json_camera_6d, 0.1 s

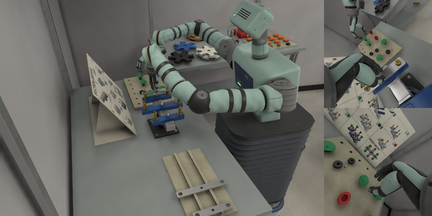R -97 -216 1436, 3 81 58, -95 20 -23, 27, tips 13 20 104, 18 60 106, 3 59 105. L -29 -91 1172, 15 91 38, 29 32 -90, 13, tips 13 -26 104, 17 -51 105, 3 -52 105. Base. Camera 750, -3 -81 -58
{"right": {"position": [-0.097, -0.216, 1.436], "rotation": [0.302, 0.550, -0.779, -0.953, 0.200, -0.228], "gripper": 0.027, "thumb": [0.013, 0.020, 0.104], "index": [0.018, 0.060, 0.106], "middle": [0.003, 0.059, 0.105]}, "left": {"position": [-0.029, -0.091, 1.172], "rotation": [0.946, -0.244, 0.214, 0.287, 0.325, -0.901], "gripper": 0.013, "thumb": [0.013, -0.026, 0.104], "index": [0.017, -0.051, 0.105], "middle": [0.003, -0.052, 0.105]}, "base": [0.000, 0.000, 0.000]}

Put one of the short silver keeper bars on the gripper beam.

{"right": {"position": [-0.097, -0.216, 1.436], "rotation": [0.302, 0.550, -0.778, -0.953, 0.200, -0.228], "gripper": 0.027, "thumb": [0.013, 0.019, 0.104], "index": [0.018, 0.060, 0.106], "middle": [0.003, 0.059, 0.105]}, "left": {"position": [-0.028, -0.089, 1.172], "rotation": [0.941, -0.264, 0.213, 0.297, 0.338, -0.893], "gripper": 0.000, "thumb": [0.015, -0.044, 0.097], "index": [0.017, -0.042, 0.103], "middle": [0.003, -0.047, 0.103]}, "base": [0.000, 0.000, 0.000]}
